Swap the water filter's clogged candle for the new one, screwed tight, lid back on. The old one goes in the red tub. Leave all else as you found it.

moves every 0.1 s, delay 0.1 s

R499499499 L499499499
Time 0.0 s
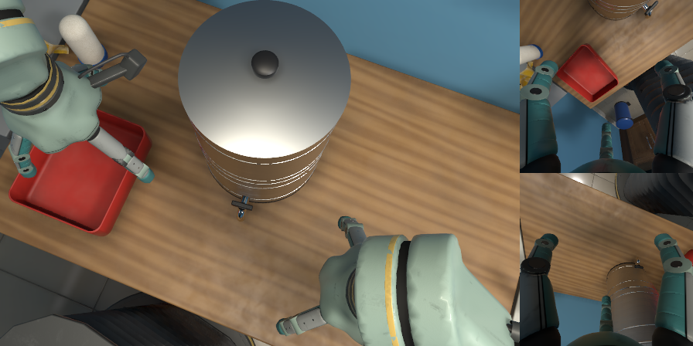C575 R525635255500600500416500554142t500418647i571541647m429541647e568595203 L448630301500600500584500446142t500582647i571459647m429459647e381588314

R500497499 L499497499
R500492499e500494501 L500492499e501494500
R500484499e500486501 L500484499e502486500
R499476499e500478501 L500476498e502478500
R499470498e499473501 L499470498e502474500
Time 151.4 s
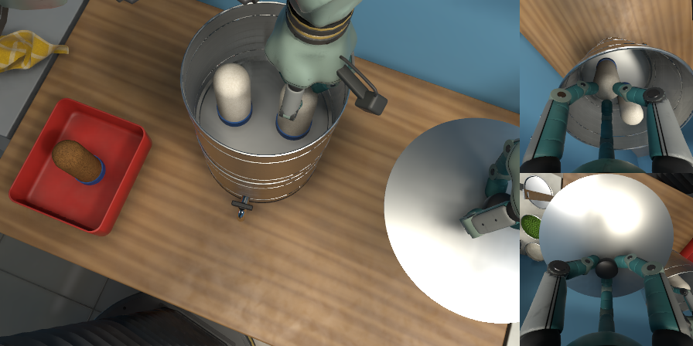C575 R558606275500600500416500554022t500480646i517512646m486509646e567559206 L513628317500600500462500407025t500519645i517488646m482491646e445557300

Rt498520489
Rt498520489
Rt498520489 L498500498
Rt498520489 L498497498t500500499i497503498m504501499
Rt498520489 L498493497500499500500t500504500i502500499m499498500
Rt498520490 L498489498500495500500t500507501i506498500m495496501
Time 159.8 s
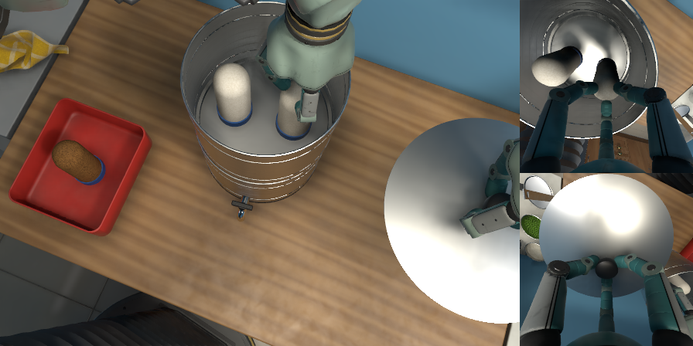C575 R558606275500600500416500554022t500480646i517512646m486509646e567559206 L513628317500600500587500549027t500520646i518488646m481489646e445558300

Rt498520489 L498501498500541500500
Rt498520489 L498501498500541500500
Rt498520489 L498501498500542500500
Rt498520489 L498501498499542500500
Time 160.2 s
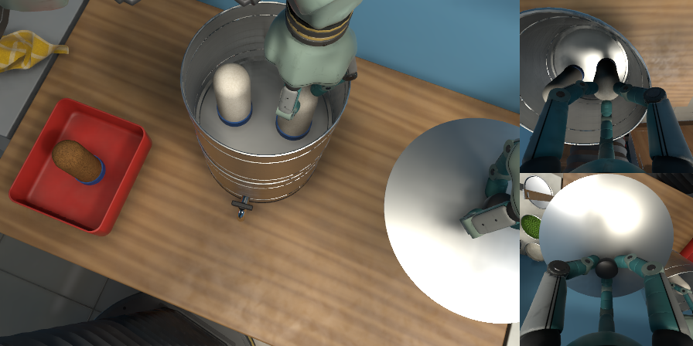C575 R558606275500600500416500554022t500480646i517512646m486509646e567559206 L513628317500600500600500501027t500520646i518488646m481489646e445557300

Rt498520489 L498501498499541500500
Rt498520489 L498501498499541500500
Rt498520489 L498501498500541500500
Rt498520489 L498501498500541500500
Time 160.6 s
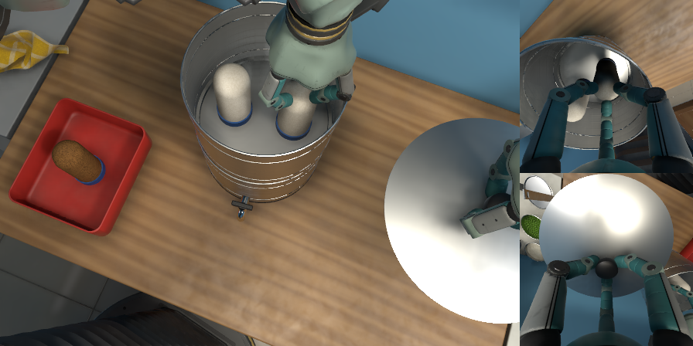C575 R558606275500600500416500554022t500480646i517512646m486509646e567559206 L513628317499600500585500447027t500520646i518488646m481490646e445557300

Rt498520489 L498501498500541500500
Rt498520489 L498500498499541500500
Rt498520489 L498501498499542500500
Rt498520489 L498501498499542500500
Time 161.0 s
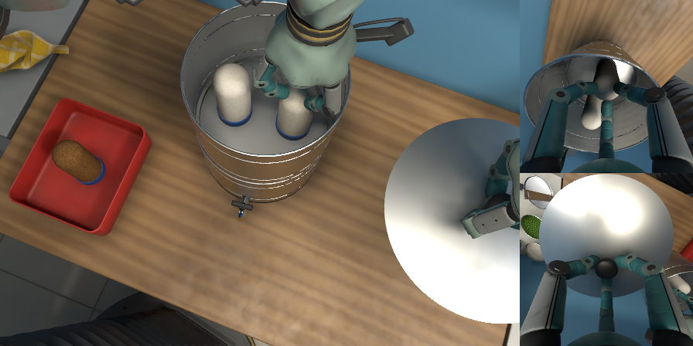C575 R558606275500600500416500554022t500480646i517512646m486509646e567559206 L513628317499600500554500416026t500520646i518488646m481490646e445557300

Rt498520489 L498501498500541500500
Rt498520489 L498501498500541500500
Rt498520489 L498501498500541500500
Rt498520489 L498501498500538500500
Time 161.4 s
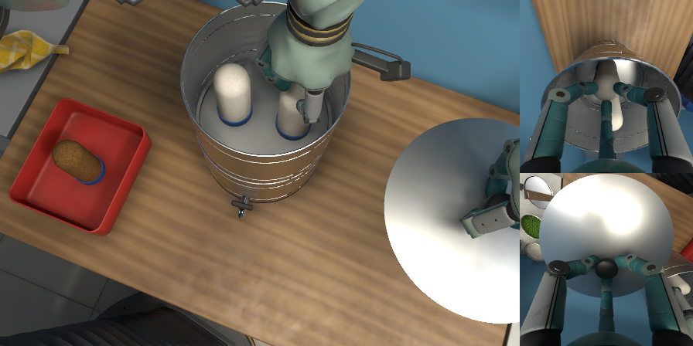C575 R558606275500600500416500554022t500480646i517512646m486509646e567559206 L513629317499600500506500400026t500520646i518488646m481490646e445557300

Rt498520489 L498501498500534500500
Rt498520489 L498501498499526500500
Rt498520489 L498500498499519500500
Rt498520489 L498500498499511500500
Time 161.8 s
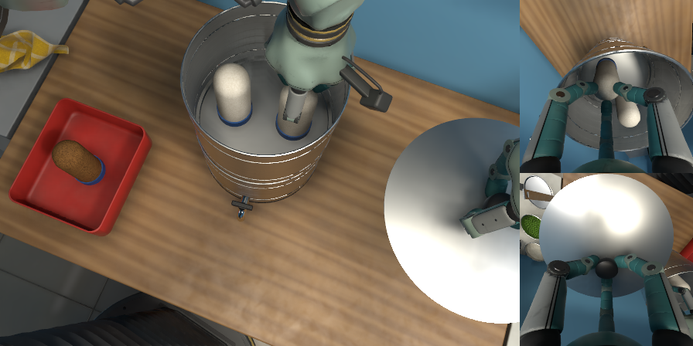C575 R558606275500600500416500554022t500480646i517512646m486509646e567559206 L513629317499600500468500405026t500520646i518488646m481489646e445557300

Rt498520489
Rt498520489 L498501498500502500500
Rt498520489
Rt498520489
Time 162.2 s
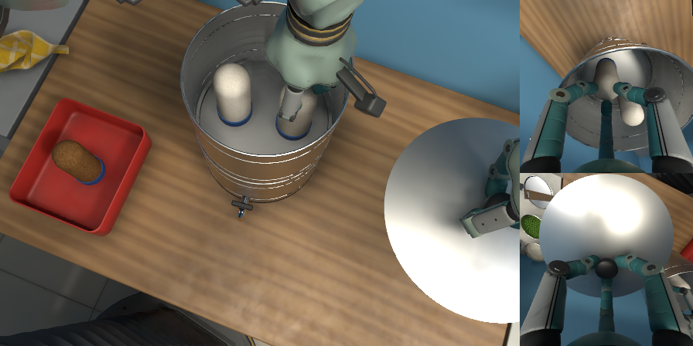C575 R558606275500600500416500554022t500480646i517512646m486509646e567559206 L513629317499600500462500408026t500520646i518488646m481489646e445557300

Rt498520489 L498500498t500497499
Rt498520489 L498496498t500499500i498503499m503502499
Rt498520489 L497492498500499500500t500504501i502500500m499499500
Rt498520489 L497488499500495500500t500506501i505498501m496497501
Rt498520489 L497485500500489500500t500507501i506497501m494497501
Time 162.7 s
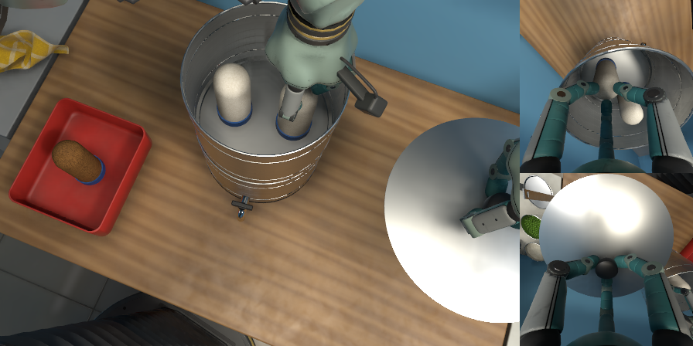C575 R558606275500600500416500554022t500480646i517512646m486509646e567559206 L513627317499600500462500407026t500521646i518489646m482490646e445556300

Rt498520489 L497489499500484500500
Rt498520489 L498493499500480500500
Rt498520489 L498498499500472499500m499499500
Rt498520489 L498498500500463499500
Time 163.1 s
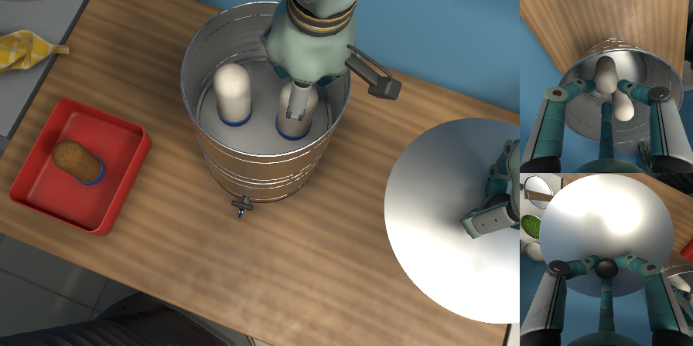C575 R558606275500600500416500554022t500480646i517512646m486509646e567559206 L513624317499600500487500401038t500527647i523487647m477487646e445554299

Rt498520489 L498499499500454500500
Rt498520489 L498498499500448500500
Rt498520489 L498499498500444500500
Rt498520489 L497499499500442500500
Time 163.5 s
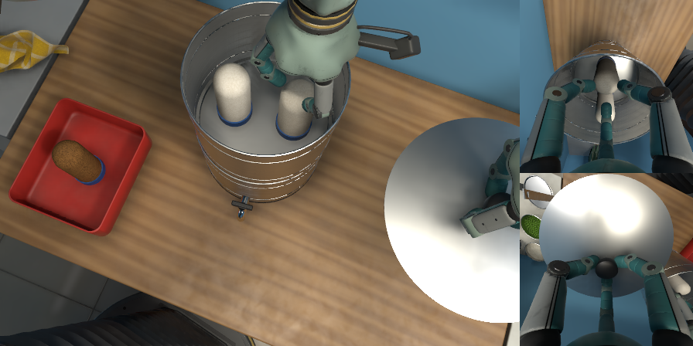C575 R558606275500600500416500554022t500480646i517512646m486509646e567559206 L513624317499600500538500408038t500527647i523487647m477486646e445554299

Rt498520489 L497499499500442500500
Rt498520489 L497499499500442500500
Rt498520489 L498499499500442500500
Rt498520489 L498499499500442500500
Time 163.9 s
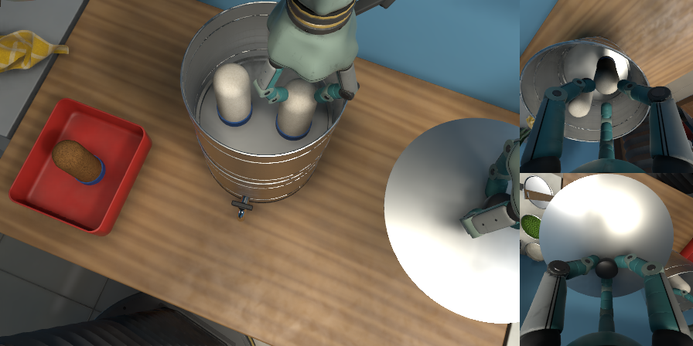C575 R558606275500600500416500554022t500480646i517512646m486509646e567559206 L513624317500600499590500456038t500527647i523487647m477486646e445555299

Rt498520489 L498498499501442500500
Rt498520489 L498498498501442500500
Rt498520489 L498498498500442500500
Rt498520489 L497499498500442500500
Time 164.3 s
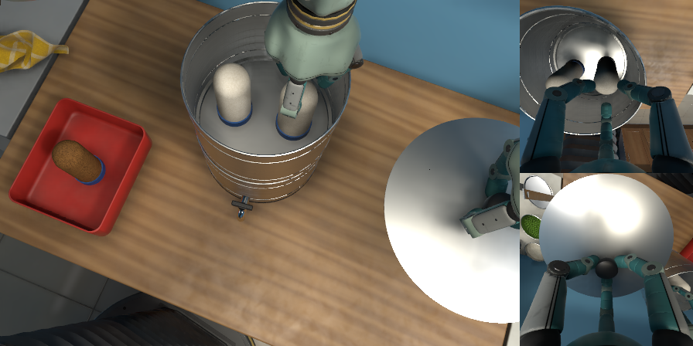C575 R558606275500600500416500554022t500480646i517512646m486509646e567559206 L513624317500600500597500526038t500527647i523487647m477486646e444555300

Rt498520489 L497499499500442500500
Rt498520489 L497499499500442500500
Rt498520489 L498499499500442500500
Rt498520489 L498499499500442500500
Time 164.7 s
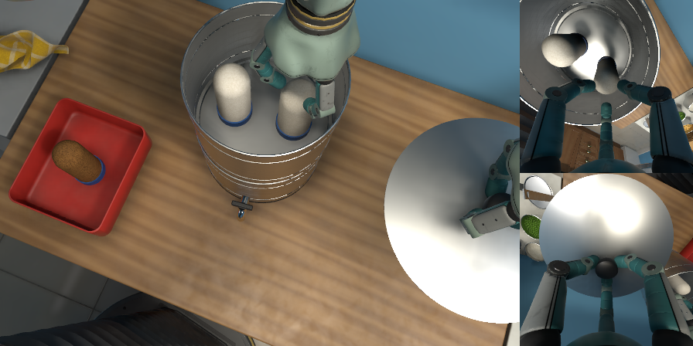C575 R558606275500600500416500554022t500480646i517512646m486509646e567559206 L513624317500600500555500583038t500527647i523487647m477486646e444555300

Rt498520489 L498499499500442500500
Rt498520489 L498499499500442500500
Rt498520489 L497499499500442500500
Rt498520489 L497499499500442500500
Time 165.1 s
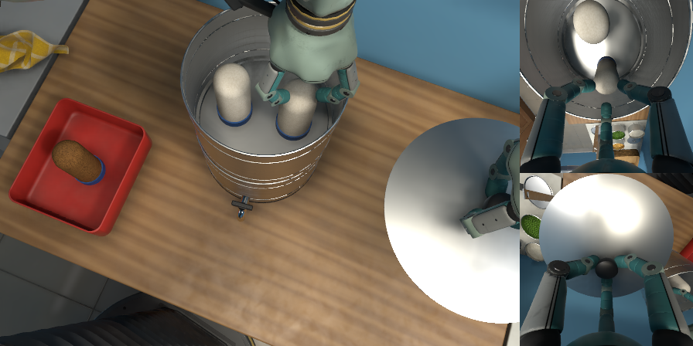C575 R558606275500600500416500554022t500480646i517512646m486509646e567559206 L513624317500600500487500599038t500527647i523487647m477486646e444555300

Rt498520489 L497498499501442500500
Rt498520489 L498498499500442500500
Rt498520489 L498498499500442500500
Rt498520489 L499499499500442500500
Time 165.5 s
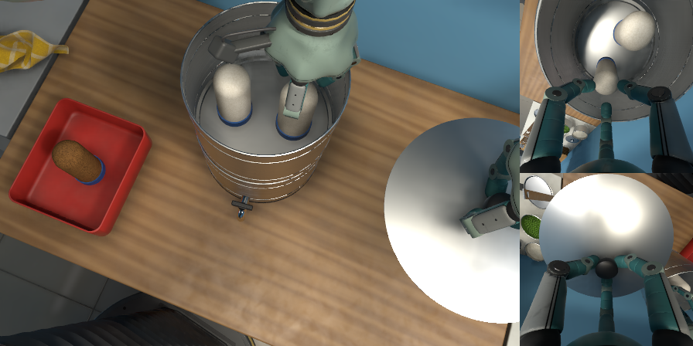C575 R558606275500600500416500554022t500480646i517512646m486509646e567559206 L513624317500600500419500559038t500527647i523487647m477486646e444556300

Rt498520489 L498499499500447500500
Rt498520489 L498499499500453500500
Rt498520489 L497499500500463500500
Rt498520489 L497500499500472500500
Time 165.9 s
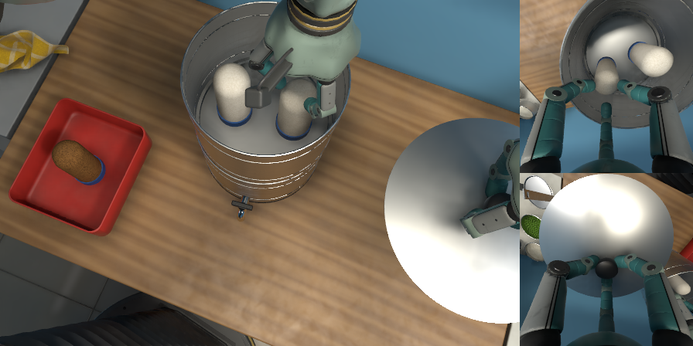C575 R558606275500600500416500554022t500480646i517512646m486509646e567559206 L513624317500600500400500508038t500527647i523487647m477486646e444556300

Rt498520489 L497504499501478500500
Rt498520489 L498508499501481500500
Rt498520489 L498511499500488500500
Rt498520489 L498510499500494499500
